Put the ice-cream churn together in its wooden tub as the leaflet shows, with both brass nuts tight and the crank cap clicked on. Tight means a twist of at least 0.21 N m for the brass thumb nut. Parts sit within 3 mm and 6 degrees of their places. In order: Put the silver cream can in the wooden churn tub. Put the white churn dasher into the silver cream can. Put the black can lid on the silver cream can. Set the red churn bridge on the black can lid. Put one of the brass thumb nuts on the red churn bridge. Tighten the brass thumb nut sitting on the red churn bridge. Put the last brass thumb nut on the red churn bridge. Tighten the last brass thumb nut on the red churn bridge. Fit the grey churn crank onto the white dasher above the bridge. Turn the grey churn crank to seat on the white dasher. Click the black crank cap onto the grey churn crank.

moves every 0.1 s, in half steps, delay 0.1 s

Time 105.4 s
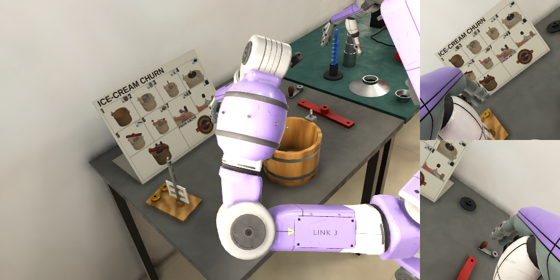C537 R579620501500600500436500577096t515488623i521606624m504606625r487607622e647625490 L499618415500600500564500423096t515512623i521394624m504394625r487393622e495624349

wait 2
Li501500500r500511501
Li502500500m501500500r500542494
Li502500500m502500500r502563467
Lm502500500r503551448
Lr503524456
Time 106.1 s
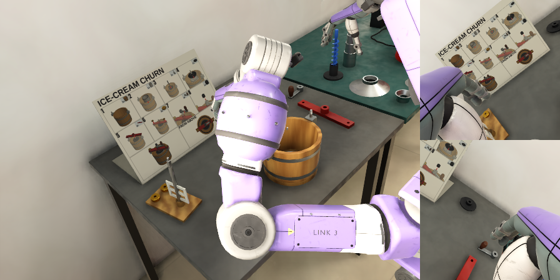C537 R579620501500600500436500577096t515488623i521606624m504606625r487607622e647625490 L499618415500600500564500423096t515512623i523394624m505394625r488449603e495624349

Lr501504478
Lr500501493
Lr500499496
L500508500500504500500r500499497
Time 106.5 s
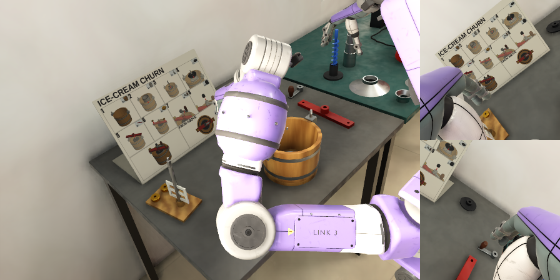C537 R579620501500600500436500577096t515488623i521606624m504606625r487607622e647625490 L499618415500600500564500423096t515512623i523394624m506394625r490461569e495624349

L500522500500510500500e502504474
L497538500500518500500e502510450
L496550499500526500500e504516442
L496560499500530500500e503524443
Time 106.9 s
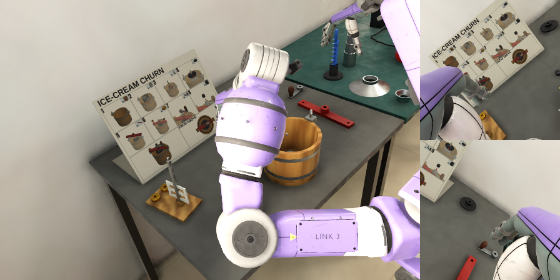C537 R580620501500600500436500577096t515488623i521606624m504606625r487607622e647625490 L498624416500600500556500417096t515512623i523394624m506394625r490460566e495626340

L497564497500532500500e506532452
L500564497501532499500e507536457
L500562497501530499500e507536463
L500562497500530500500
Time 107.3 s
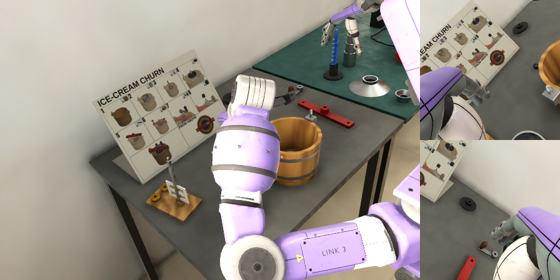C537 R579620501500600500436500577096t515488623i521606624m504606625r487607622e648625490 L498637415500600500535500407096t515512623i523394624m506394625r490460566e496633331

L499562499500532500500
L500562500501532499500
L500564500501530499500
L499554499500526500500
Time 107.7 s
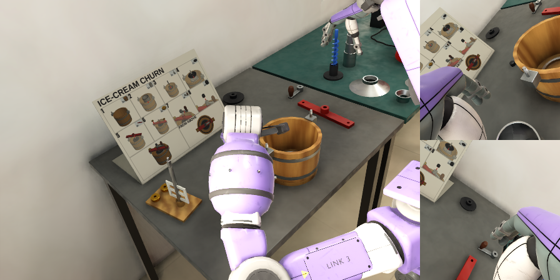C537 R579620501500600500436500577096t515488623i521606624m504606625r487607622e647625490 L498651415500600500513500401096t515512623i523394624m506394625r490460566e498638324

L500542500500520500500
L500526500500512500500
L500510500500506500500
hold
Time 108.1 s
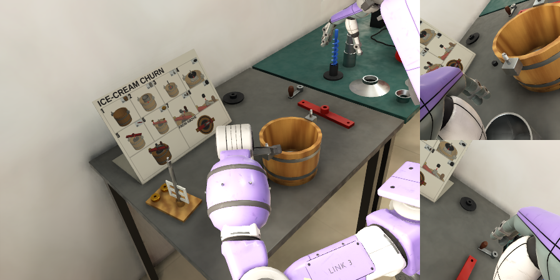C537 R579620501500600500436500577096t515488623i521606624m504606625r487607622e647625490 L498658415500600500500500400096t515512623i523394624m506394625r490460566e499639323

hold
L499510501
L497520503
L497532503
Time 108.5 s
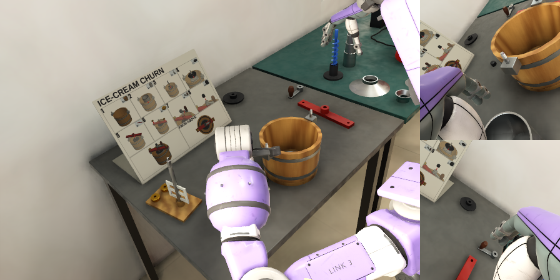C537 R580620501500600500436500577096t515488623i521606624m504606625r487607622e647625490 L498660415500600500500500400096t515512623i523394624m506394625r490460566e499639322

L499540504
L497544503
L497544500
L499536499
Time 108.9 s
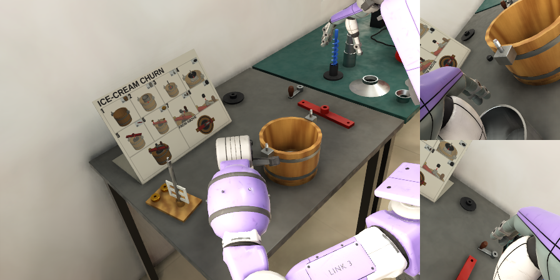C537 R579620501500600500436500577096t515488623i521606624m504606625r487607622e647625490 L497668416500600500500500400096t515512623i523394624m506394625r490460566e500641321

L500526500
hold
L500504500
hold
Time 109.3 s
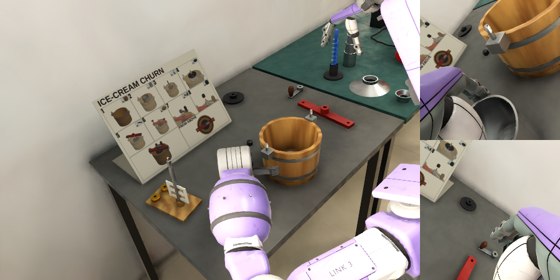C537 R579620501500600500436500577096t515488623i521606624m504606625r487607622e647625490 L497673416500600500500500400096t515512623i523394624m506394625r490460566e500642320

hold
Lt500497501i500506501m500503500
Lt500495501i500508501m500505500
Li501507501m500505500
Lt500495501i501505500m500505500
Lt500494500i500505500m500505500
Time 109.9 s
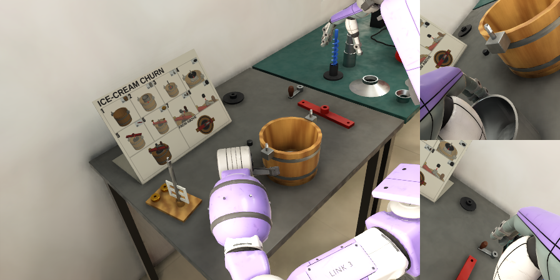C537 R579620501500600500436500577096t515488623i521606624m504606625r487607622e647625490 L497673416500600500500500400090t515507624i524403626m506399625r490460566e500642320

Lm500505500
Lt500496500i500501500m500505500
Lt500495500i500499500m500505500
Lt500494500m500505500
Lt500499500i500501500m500501500
Lt500492501i500505501m500504500r500500499
Lt500483501i499509501m500509500r500500497
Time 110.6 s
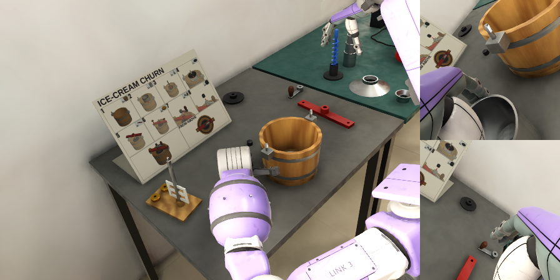C537 R579620501500600500436500577096t515488623i521606624m504606625r487607622e647625490 L497673416500600500500500400079t516500624i524406626m506406625r490460566e500642320

Lt500476500i499511500m500512499
Li499511500r500500497
Li499511500m500512499r500500497
Lt500477500r500500497
Lr500500497
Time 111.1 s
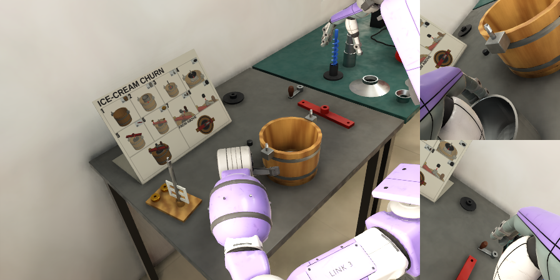C537 R579620501500600500436500577096t515488623i521606624m504606625r487607622e647625490 L497673416500600500500500400077t515499624i524407625m506407625r490460562e500642320

L500496500
L500484500r500499497
L500468500
L500446500
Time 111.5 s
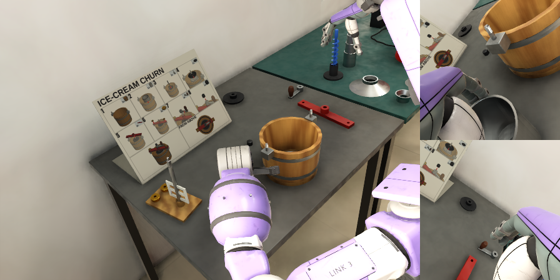C537 R579620501500600500436500577096t515488623i521606624m504606625r487607622e647625490 L497671416500600500500500400077t515499625i524407625m506407625r490459558e500641320

L499430501t501477500r500499498
L500424500e490482526
L501424499e490482526
L501424499e490480529
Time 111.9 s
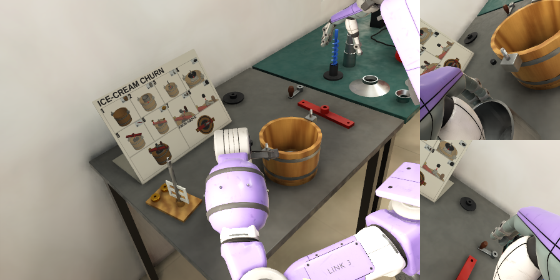C537 R579620501500600500436500577096t515488623i521606624m504606625r487607622e647625490 L497657416500600500500500400076t515499625i524409625m506407625r490458556e498638325

L499426501
L499428501
L500426503
L505426507
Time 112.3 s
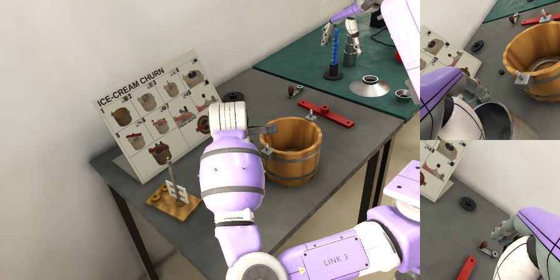C537 R579620501500600500436500577096t515488623i521606624m504606625r487607622e648625490 L497641416500600500500500400076t515499625i524409625m506407625r490458556e496635332

L513432515
L526446531
L536464546
L544484553e497482551
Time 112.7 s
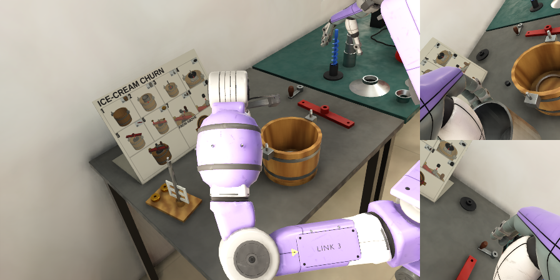C537 R579620501500600500436500577096t515488623i521606624m504606625r487607622e648625490 L501628421500600500500500400076t515499625i524409625m506407625r490458556e494630344

L548496552
L551500551
L552498553
L553496554
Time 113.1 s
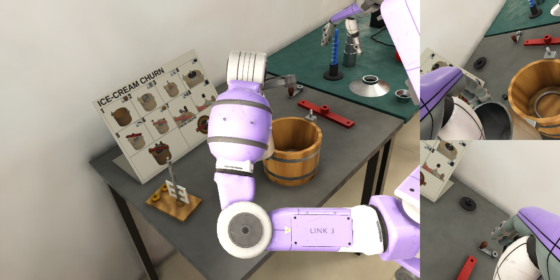C537 R579620501500600500436500577096t515488623i521606624m504606625r487607622e647625490 L511627432500600500500500400076t515499625i524409625m506407625r490458556e495627355

L552498556
L548500554
L546500553
L548502554e514484550
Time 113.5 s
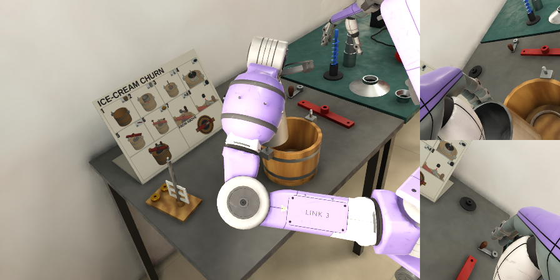C537 R579620501500600500436500577096t515488623i521606624m504606625r487607622e647625490 L523627445500600500500500400076t515499625i524409625m506407625r490458556e497625368

L549506553
L545518549
L539532544
L524552527
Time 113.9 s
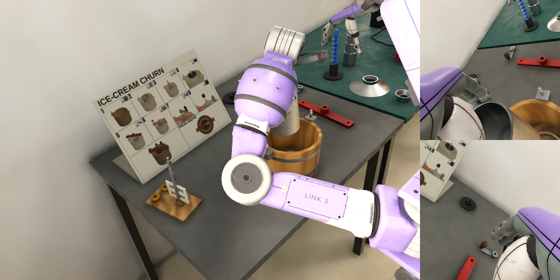C537 R580620501500600500436500577096t515488623i521606624m504606625r487607622e647625490 L532630455500600500500500400076t515499625i524409625m506407625r490458556e500624378

L510564512
L501558501
L499540499
L500520500
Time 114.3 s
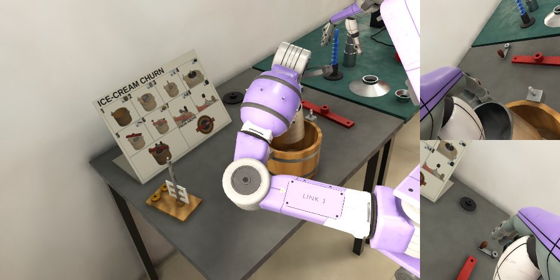C537 R579620501500600500436500577096t515488623i521606624m504606625r487607622e647625490 L534642457500600500500500400076t515499625i524409625m506407625r490458556e499631377

L500506500
hold
hold
L501506499t501473499i499511501m500515499r500499500
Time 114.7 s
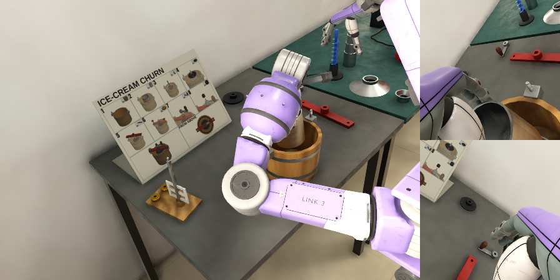C537 R579620501500600500436500577096t515488623i521606624m504606625r487607622e647625490 L534644457500600500500500400076t515499625i524409625m506407625r490458556e498632377

L501516499501500501500t501468497i499513500m500517498
L501526499t501467497i499514500m500518498
L503530500503500503500t501466497i499515500
L504532498503500503500
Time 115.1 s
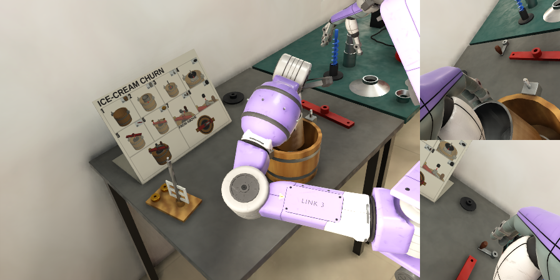C537 R579620501500600500436500577096t515488623i521606624m504606625r487607622e647625490 L534648457499600501500501400075t515498625i524409625m505407625r490457556e498635375

L504534498502500504500
L504534498502500504500
L506536497503500503500e497514486
L504536496503500503500
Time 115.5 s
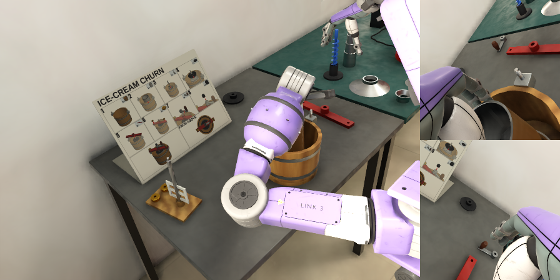C537 R579620501500600500436500577096t515488623i521606624m504606625r487607622e647625490 L535657457496600503500503400075t515498625i524409625m505407625r490457556e497638373

L504532496504500504500
L504530498
L503520500501500501500
L503510500
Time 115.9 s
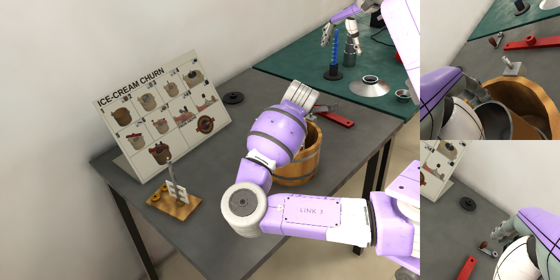C537 R579620501500600500436500577096t515488623i521606624m504606625r487607622e648625490 L535663456494600505500505400075t515498625i524409625m505407625r490457556e497642372

hold
hold
hold
L499498501499500501500
L499500501497500503500
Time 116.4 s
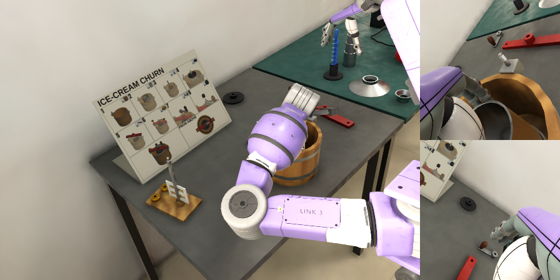C537 R579620501500600500436500577096t515488623i521606624m504606625r487607622e648625490 L536664456494600505500505400075t515498625i524409625m505407625r490457556e497642372

L500500500496500504500
L501500501493500505500
L501504501
L501508501497500503500
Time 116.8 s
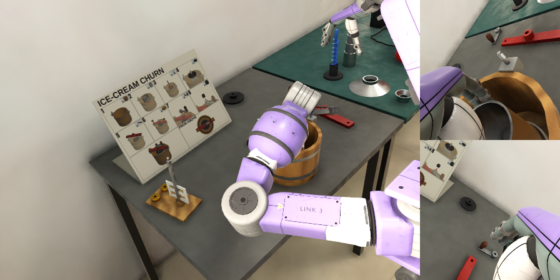C537 R579620501500600500436500577096t515488623i521606624m504606625r487607622e648625490 L536664456491600501499501400075t515498625i524409625m505407625r490457556e498641374

L501510499
L501512499
L500510500
L500508500
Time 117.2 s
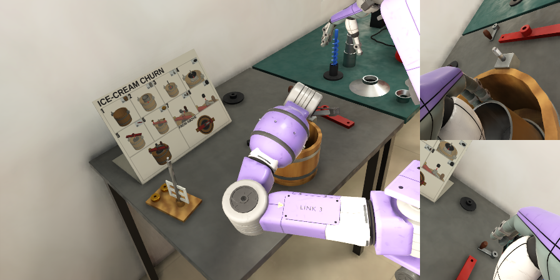C537 R579620501500600500436500577096t515488623i521606624m504606625r487607622e648625490 L536667456490600501500501400075t515498625i524409625m505407625r490457556e498642374

hold
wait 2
L500502500
L503504500
hold
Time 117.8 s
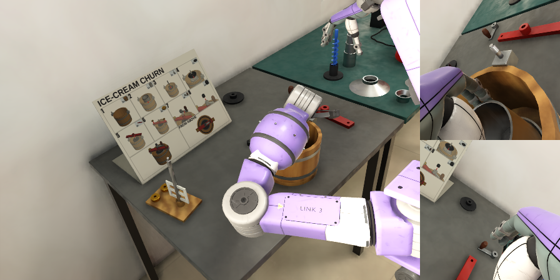C537 R579620501500600500436500577096t515488623i521606624m504606625r487607622e648625490 L536668456490600501500501400075t515498625i524409625m505407625r490457556e498643374

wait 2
L500504500t501483500i499507501m501510500
Lt500499500i500501500m500501500
Lt500501500i500499500m500499500
Lt500501500i500498500m500498500
Lt500501500i500498500m500498500
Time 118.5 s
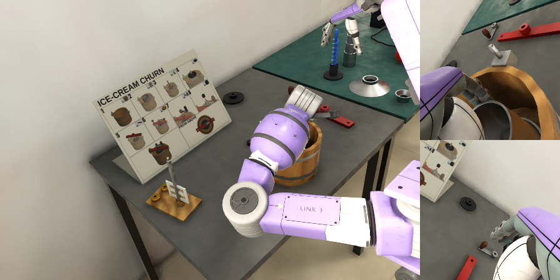C537 R580620501500600500436500577096t515488623i521606624m504606625r487607622e648625490 L536668456490600501499501400079t514501624i524408625m505405625r490457556e498643374

Lt500502500i500497500m500498500
Lt500507500i500493500m500493500r500501504
Lm500494500r500501505
Li500494500m501496500r500501505
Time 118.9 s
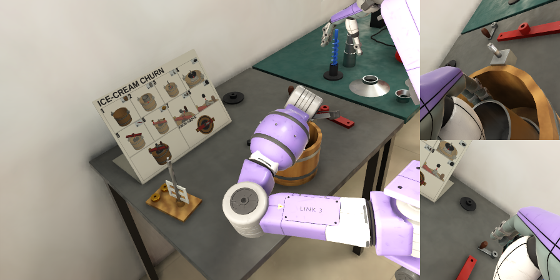C537 R579620501500600500436500577096t515488623i521606624m504606625r487607622e648625490 L536668456490600501499501400094t514508624i524400625m506398625r490458560e498643374

Lt501501500r500501505
Lr500501505
Lr500501504
hold
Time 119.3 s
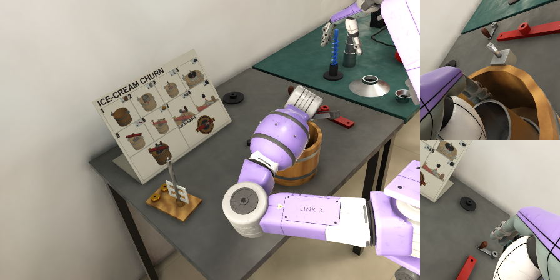C537 R579620501500600500436500577096t515488623i521606624m504606625r487607622e648625490 L536668456490600501499501400095t515508624i524397625m506398625r490459566e498643374

hold
L500488500
L500474500
L499458499499498499500
L497448500500496497500
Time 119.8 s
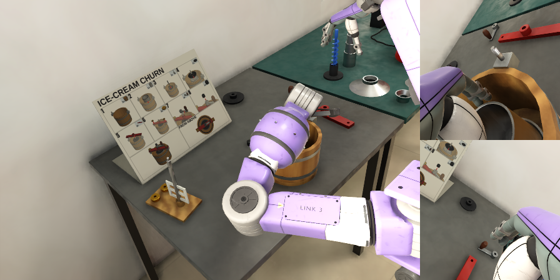C537 R579620501500600500436500577096t515488623i521606624m504606625r487607622e648625490 L536665456490600501500500400095t515508624i524397625m506398625r490459566e498640375

L496440502500494497500
L496440502500492494500e503464511
L496442502500488494500e503462508
L494440500500486494500
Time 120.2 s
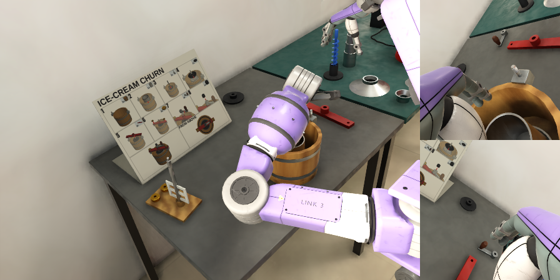C537 R579620501500600500436500577096t515488623i521606624m504606625r487607622e647625490 L535652456494600500505500400095t515508624i524397625m506398625r490459566e498633377

L497438500501486493500
L497442500501488493500
L497452500500490494500
L497466500501492496500
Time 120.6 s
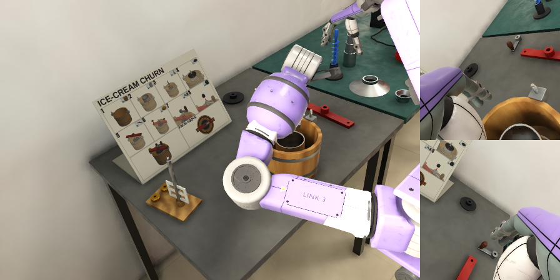C537 R579620501500600500436500577096t515488623i521606624m504606625r487607622e648625490 L534638456499600500515500401095t515508624i524397625m506398625r490459566e500627379

L497484500
L499494499
hold
L500500500
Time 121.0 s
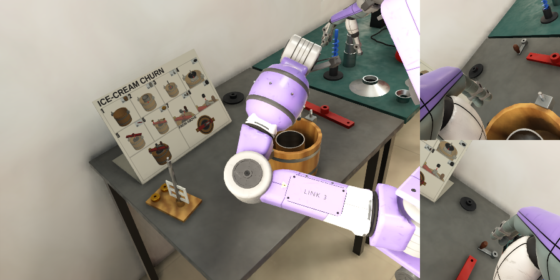C537 R579620501500600500436500577096t515488623i521606624m504606625r487607622e648625490 L534636456500600500517500401095t515508624i524397625m506398625r490459566e500626379

L497500500t500498500i500501500m500503500
L484500496500496500500t500492500i500507500m500508500
L468498490500492500500t500489500i500510500m500512500
L448498483500488500500t500489500i500510500m500512500
L437498477500486500500t500495500i500510500m500505500
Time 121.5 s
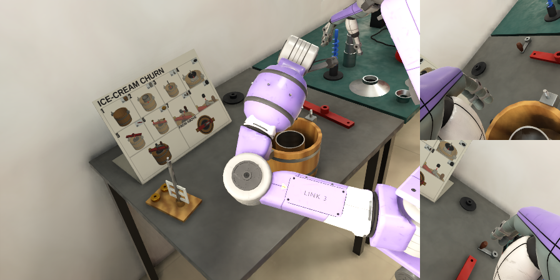C537 R579620501500600500436500577096t515488623i521606624m504606625r487607622e648625490 L530636455500600500521500402076t515499625i524406626m506408625r490459566e499626376

L430498476499484499500t500495500i500504500m500505500
L425496478499484499500i500503500e490498461
L425496478499484501500t500497500i500499500m500502500e491496462
L425494478500484503500t500487499i499506500m500506499r500500498e493496464
